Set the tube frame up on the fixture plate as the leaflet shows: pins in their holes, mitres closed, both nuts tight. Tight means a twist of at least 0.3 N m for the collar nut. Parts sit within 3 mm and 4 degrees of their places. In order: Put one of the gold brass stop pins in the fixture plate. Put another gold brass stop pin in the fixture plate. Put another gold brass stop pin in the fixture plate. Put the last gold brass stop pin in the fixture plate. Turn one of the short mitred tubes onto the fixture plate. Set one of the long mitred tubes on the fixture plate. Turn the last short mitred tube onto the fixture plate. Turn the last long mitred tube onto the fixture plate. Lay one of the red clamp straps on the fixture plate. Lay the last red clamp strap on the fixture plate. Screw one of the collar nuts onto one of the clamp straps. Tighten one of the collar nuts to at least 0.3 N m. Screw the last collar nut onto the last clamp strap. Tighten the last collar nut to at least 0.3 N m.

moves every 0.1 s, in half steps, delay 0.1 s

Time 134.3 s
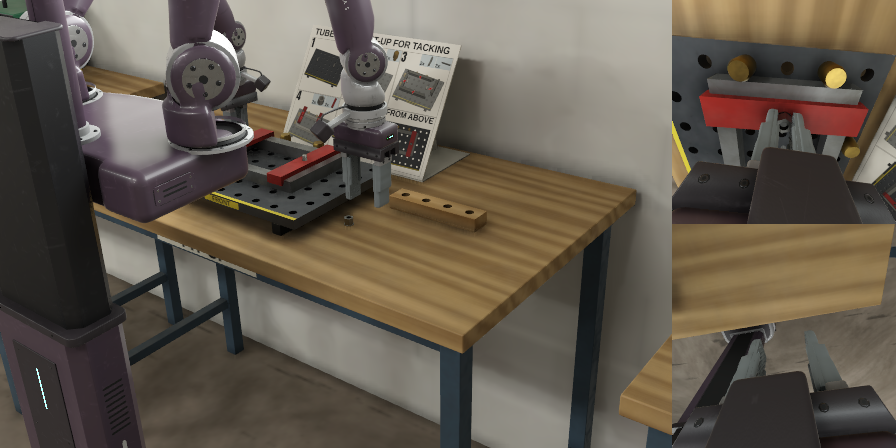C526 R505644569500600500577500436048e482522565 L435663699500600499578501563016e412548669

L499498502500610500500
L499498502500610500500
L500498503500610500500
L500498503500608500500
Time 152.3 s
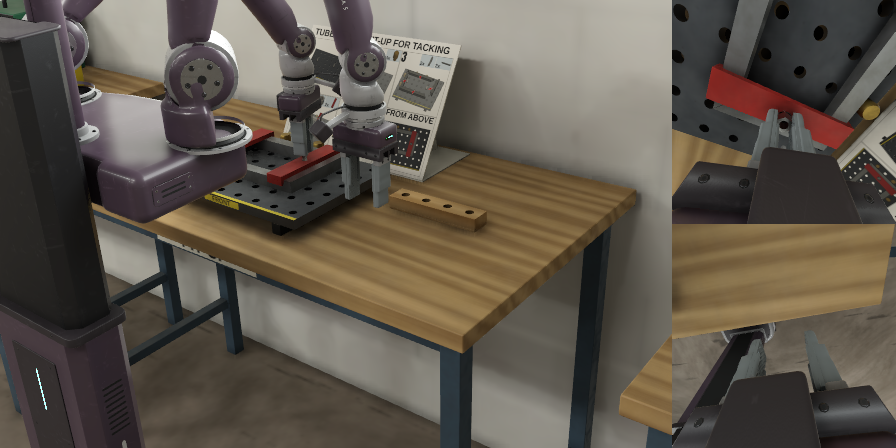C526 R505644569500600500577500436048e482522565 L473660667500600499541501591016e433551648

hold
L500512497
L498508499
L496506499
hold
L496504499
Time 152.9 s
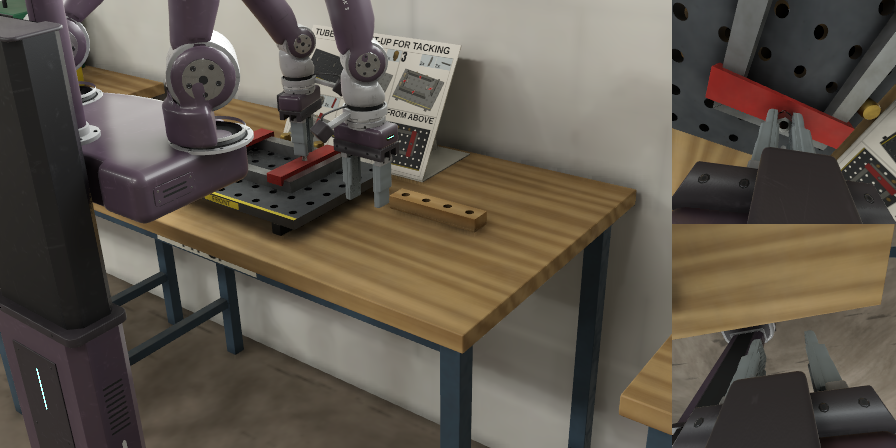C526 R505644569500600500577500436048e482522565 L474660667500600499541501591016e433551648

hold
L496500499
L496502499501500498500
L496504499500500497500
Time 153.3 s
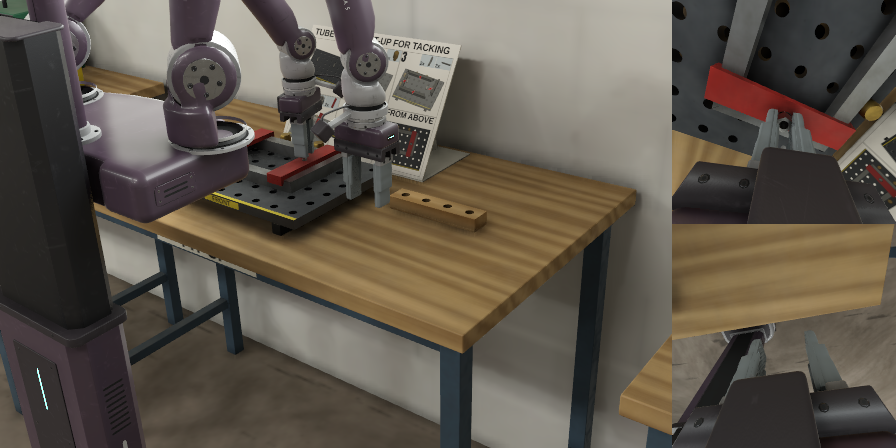C526 R505644569500600500577500436048e482521565 L474661667500600499541501591016e433551648

L497504500
L496504499
L498504499501500498500
L498504499500500497500
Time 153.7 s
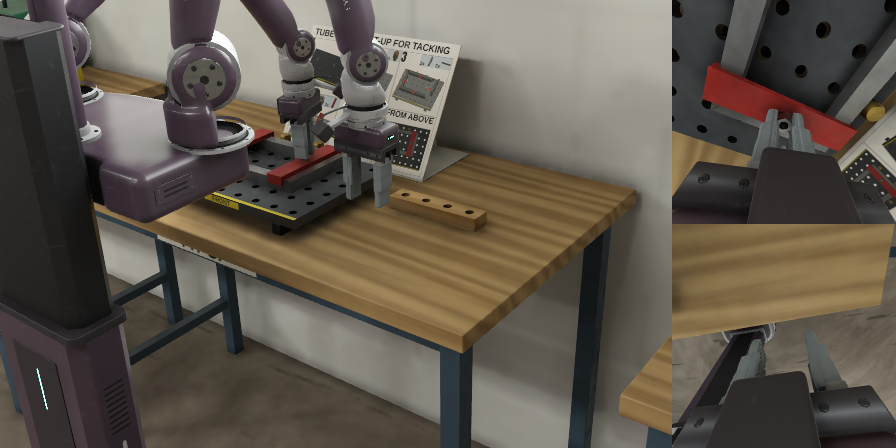C526 R505644569500600500577500436048e482521565 L474661667501600499541501591016e433551648

L498506499500500497500
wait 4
L497504500
L497498500
hold
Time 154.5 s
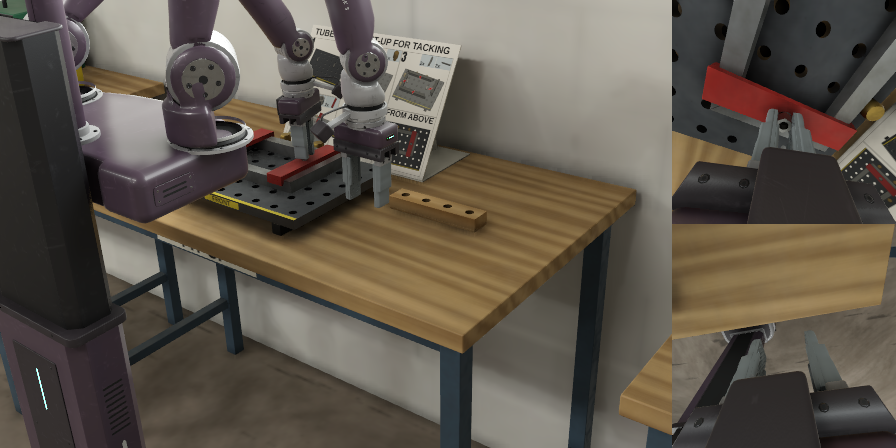C526 R505644569500600500577500436048e482522565 L474661667502600499541500591016e433551648

hold
hold
hold
L498498499501544498500
L498498499503588500500
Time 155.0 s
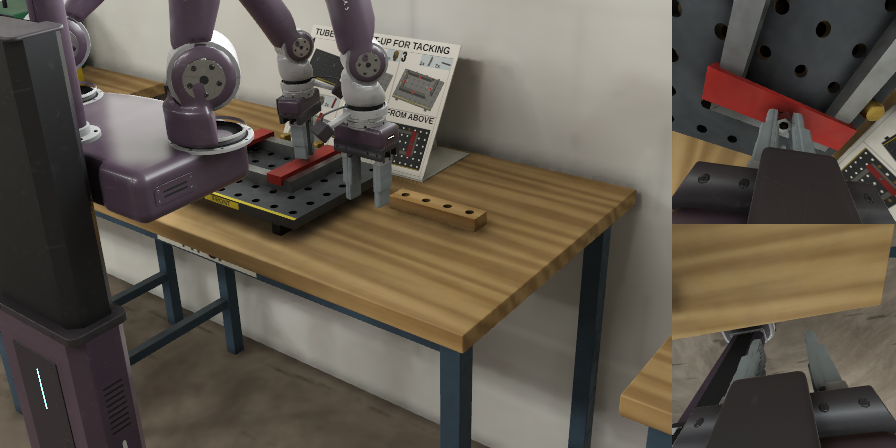C526 R505644569500600500577500436048e482521565 L474661667502600499541500591016e433551648

L497498500503606500500
L499498502504606498500
L499498502504608498500
L499498502504608498500
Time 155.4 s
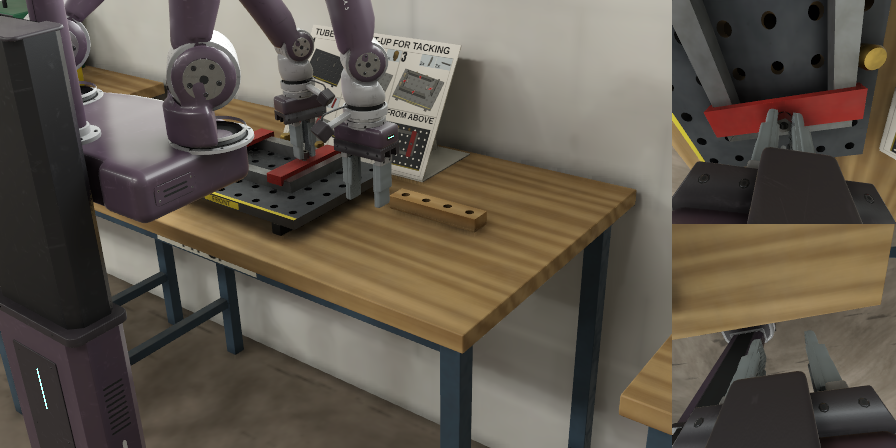C526 R505644569500600500577500436048e482521565 L474661667502600498590499543016e433551648

L499498502504606498500
L500500500504608498500
L500500500502608497500
L500498500502608497500
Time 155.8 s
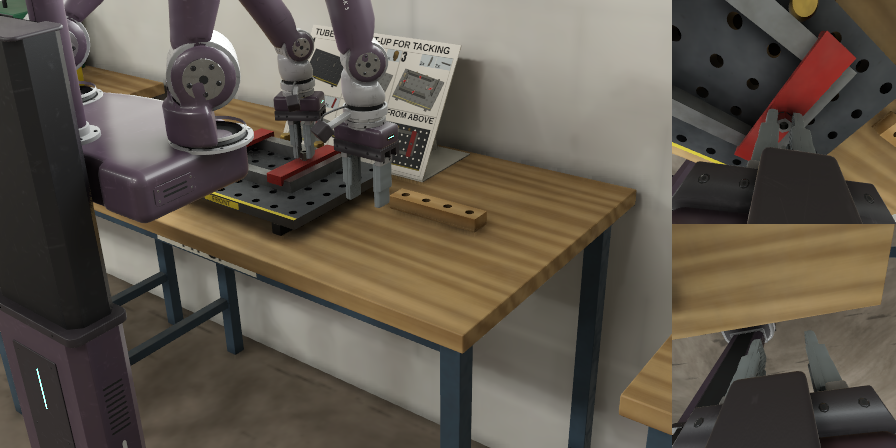C526 R505644569500600500577500436048e482522565 L474661667502600498594498466016e433552648

L500498500502608497500
L500498500504608498500
L500500500504606498500
L500500500502606497500
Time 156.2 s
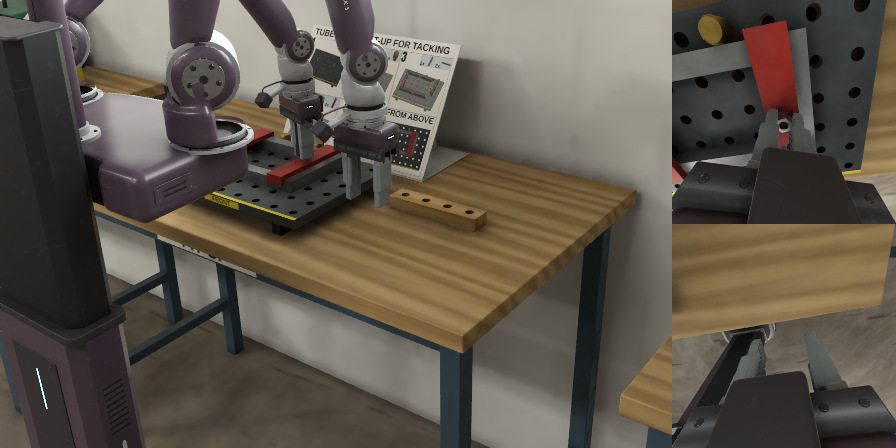C526 R505644569500600500577500436048e482522565 L473661667501600498542498409016e433552648

L500498500502608497500
L500498500504608498500
L501498498504608498500
L501498498504608498500
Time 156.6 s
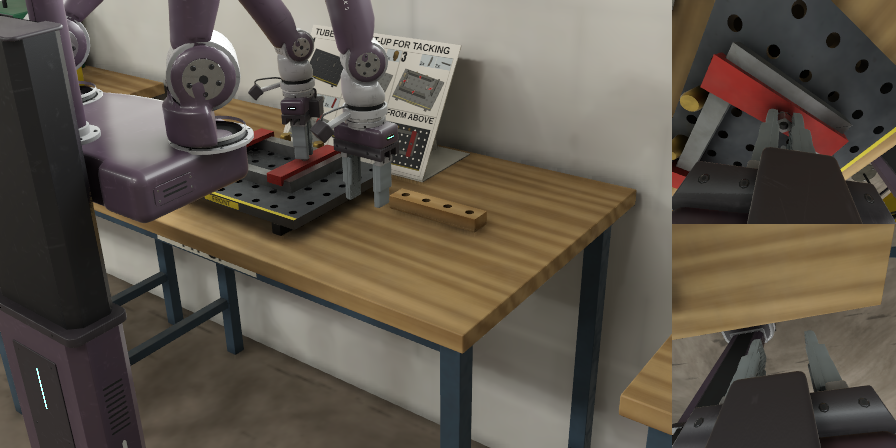C526 R505644569500600500577500436048e482522565 L474661667501600498465499406016e433552648

L501498498502608497500
L501498498502608497500
L501498498504608495500
L501498498504606495500
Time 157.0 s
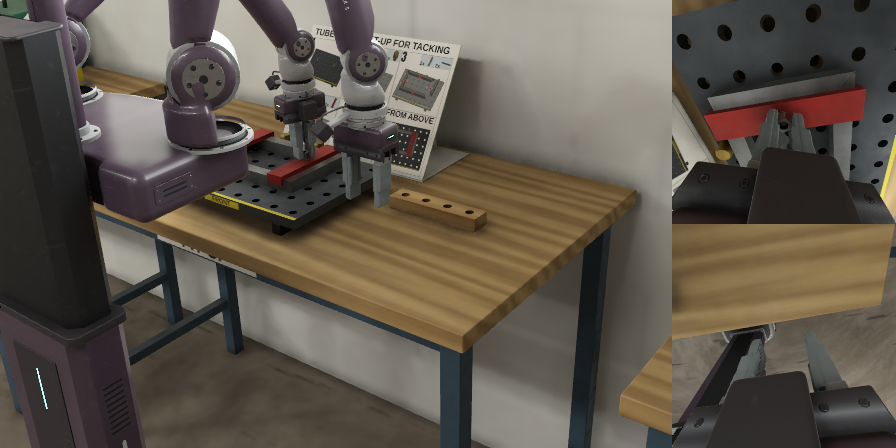C526 R505644569500600500577500436048e482521565 L474662667501600498409500459016e433552648

L500498497504606495500
L500498497502608497500
L500498497502608497500
L498498499502600497512
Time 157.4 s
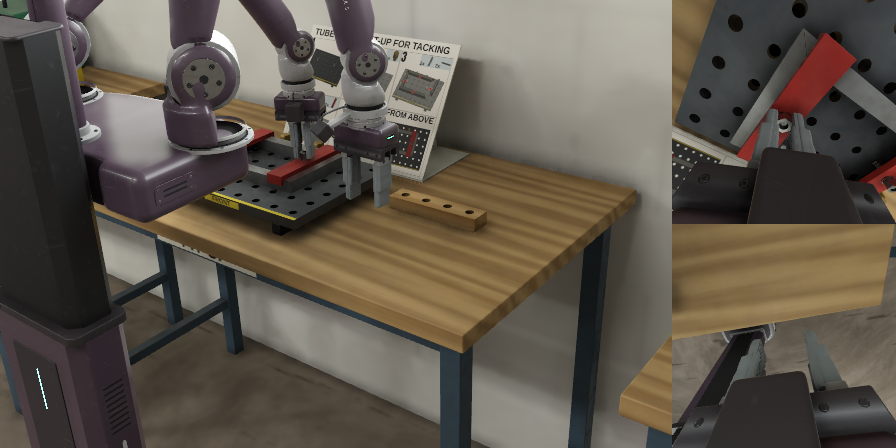C526 R505644569500600500577500436048e482521565 L474662667501600499407502536016e433552648

L498498499502564497500
L498500499501524498500
hold
L497498500500492500500
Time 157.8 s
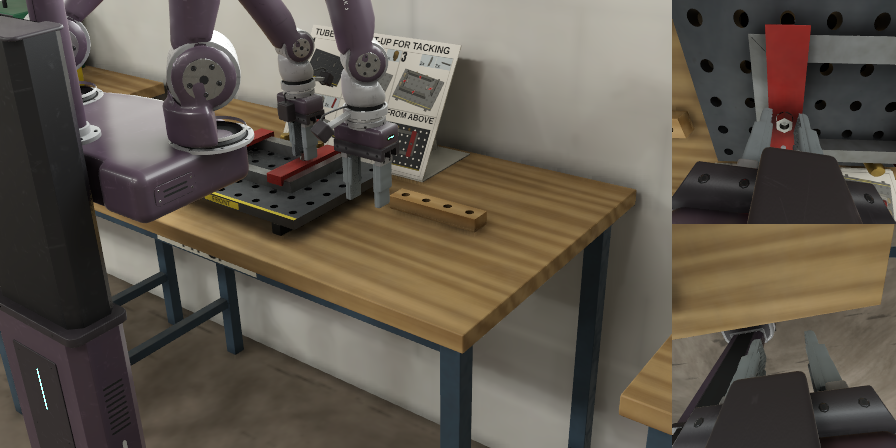C526 R505644569500600500577500436048e482521565 L474662667502600499434502575028e433552648

L497498500498456499500
L498498499497416500500
L498498499497394500500
L497498500497390500500
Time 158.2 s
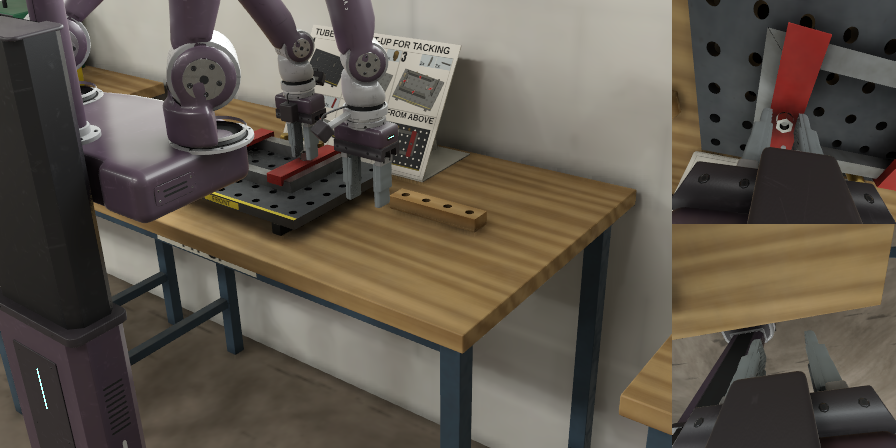C526 R505644569500600500577500436048e482521565 L474662667502600499414502552028e433552648

L497498500497390500500
L497498500497390500500
L497498498497390500500
L497498498497390500500
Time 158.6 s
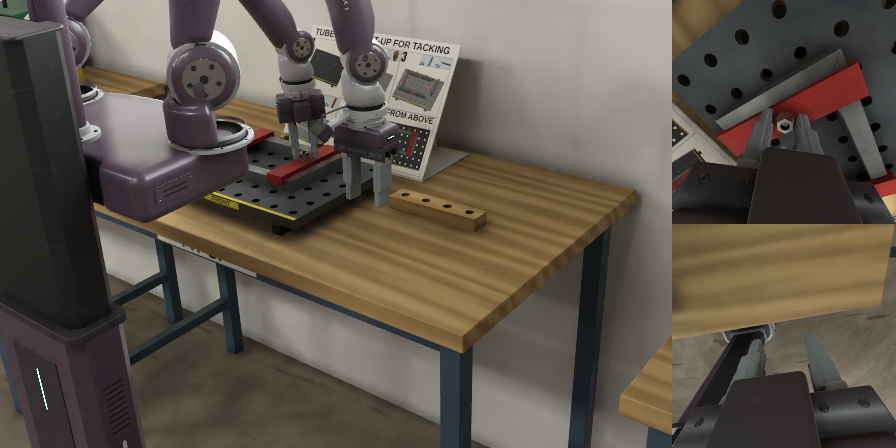C526 R505644569500600500577500436048e482521565 L474662667502600499404502474028e433552648

L497498500499390502500
L497498500497390500500
L497500500497392500500
L497500500497392500500
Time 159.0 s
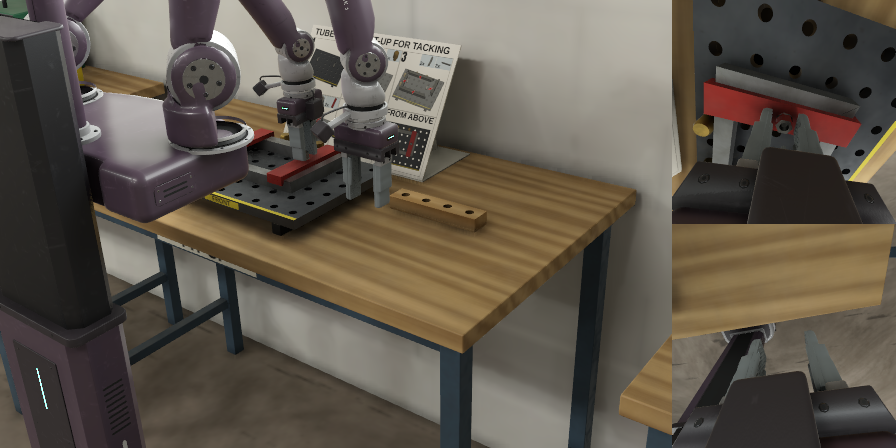C526 R505644569500600500577500436048e482521565 L474662667502600499453500412028e433552648

L498498499497390500500
L498498499497390500500
L497498500497390500500
L497498500497390500500
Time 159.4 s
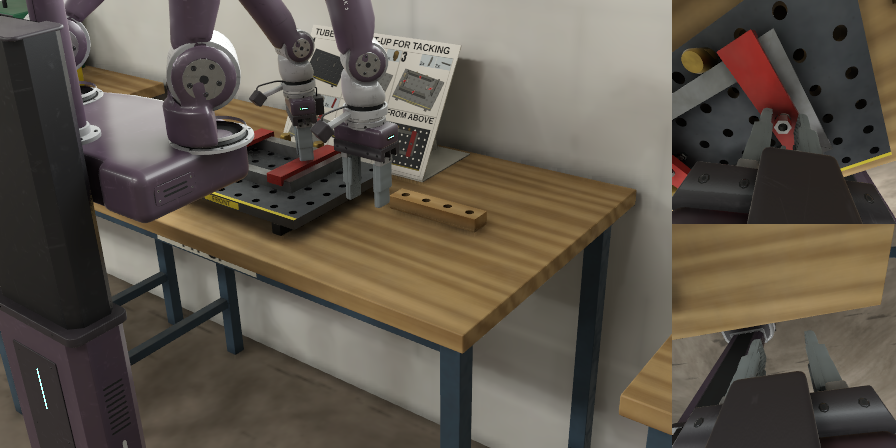C526 R505644569500600500577500436048e482521565 L474662667502600499530498405028e433552648

L496498499497390500500
L497498498497392500500
L498498499497392500500
L497500500497390500500
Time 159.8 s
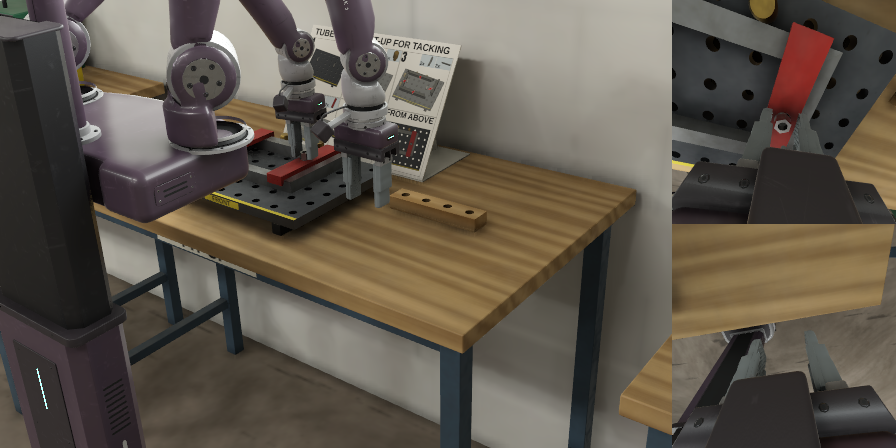C526 R505644569500600500577500436048e482521565 L474662667502600499590498456028e433552648

L497500500497390500500
L497498500498390499500
L497496500498390499500
L498498499497392500500
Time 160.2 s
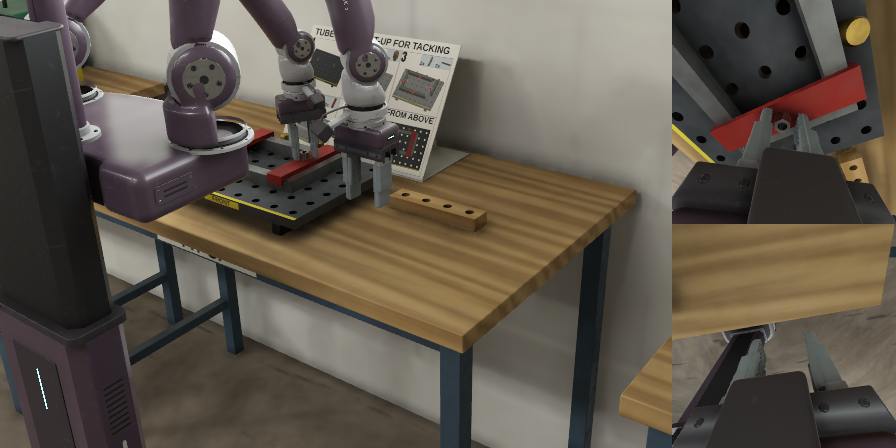C526 R505644569500600500577500436048e482521565 L474662667502600499594499534028e433552648

L498498499497392500500
L497498500497398500500
L497498500498434499500
hold
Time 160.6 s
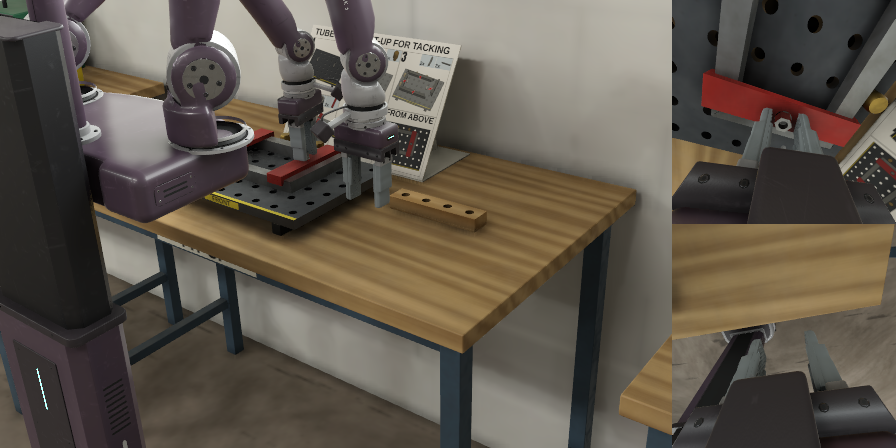C526 R505644569500600500577500436048e482521565 L474662667502600499542500591028e433552648

hold
L498498499500500500472
hold
L497498500
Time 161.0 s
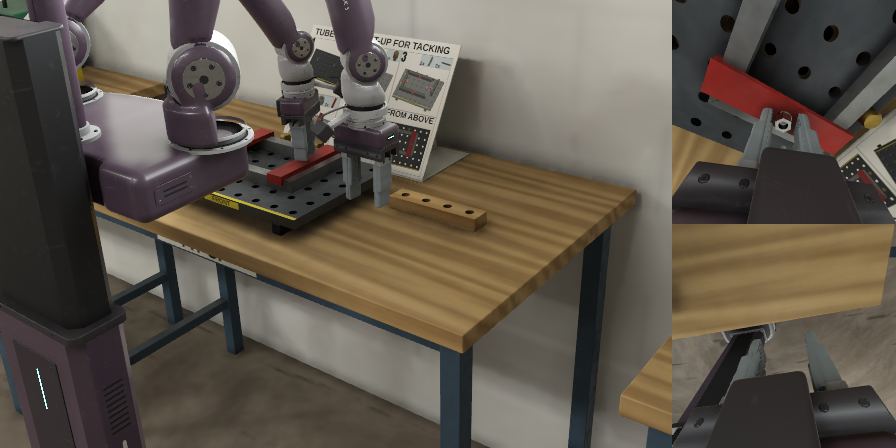C526 R505644569500600500577500436048e482521565 L474662667502600499532501595028e433552648

hold
hold
hold
L497498500503546500500
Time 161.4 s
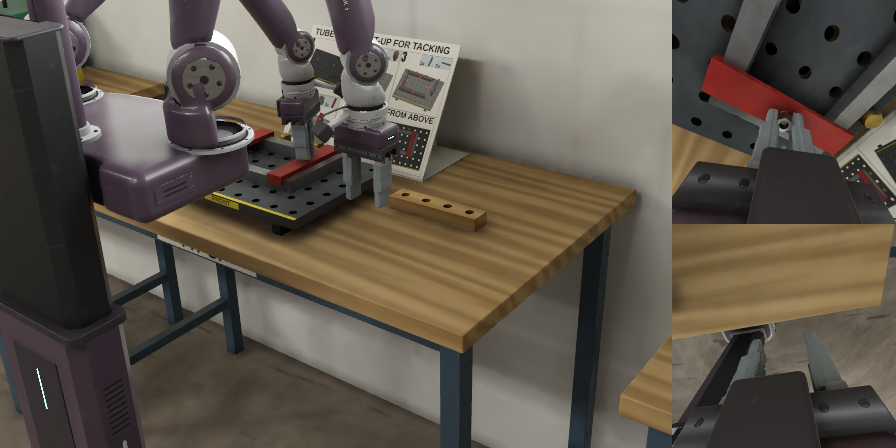C526 R505644569500600500577500436048e482522565 L474662667502600498532501595016e433552648

L497498500503590500500
L497498500503608500500
L497498500504610498500
L498498503504610498500
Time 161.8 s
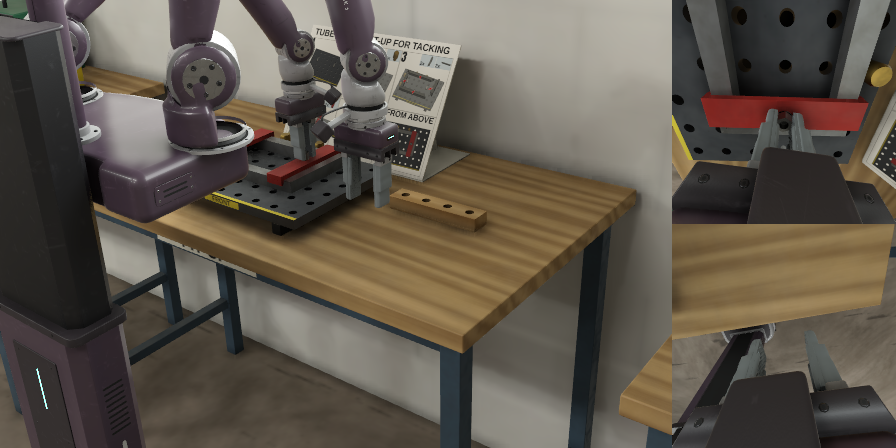C526 R505644569500600500577500436048e482521565 L474662667502600498581500559016e433552648

L498498503504610498500
L500498503504610498500
L500498503504610498500
L500498503504610495500
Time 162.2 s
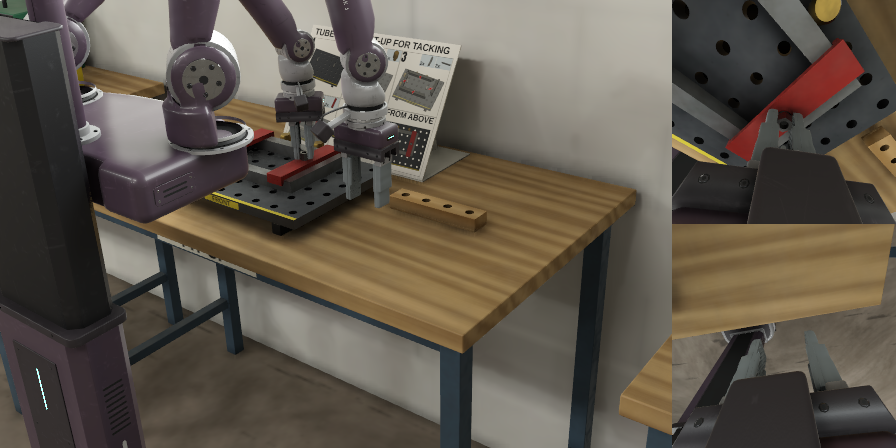C526 R505644569500600500577500436048e482522565 L474662667501600498598498482016e433552648

L500498503504610495500
L502498504504610495500
L503498502504610498500
L503498502504610498500
